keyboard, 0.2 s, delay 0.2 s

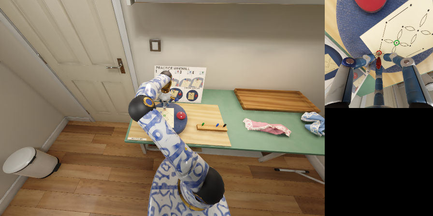R 20 632 550, 0 100 0, -92 0 -40, 26, tips 0 -21 147, 18 10 147, -18 11 146. Base. Head 0 50. Camera 1540, 0 77 64, 100 0 0

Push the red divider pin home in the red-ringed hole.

> s1 x4 thumb 0 2 0 index -3 -2 0 middle 2 -1 0
